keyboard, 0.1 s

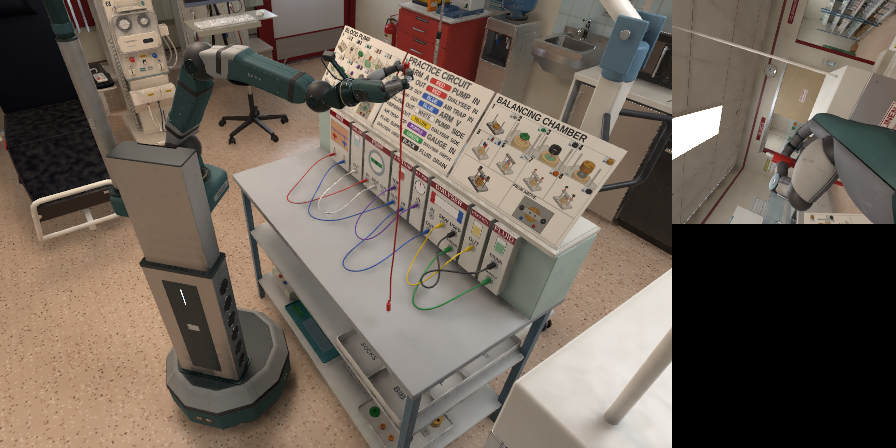R 165 354 960, 88 -44 20, 26 8 -96, 1, tips 18 35 106, 19 56 108, 7 46 62. Base. Camera 1978, 0 64 77, 100 0 0

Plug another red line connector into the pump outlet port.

> x1 thumb 0 -1 1 index 0 1 1
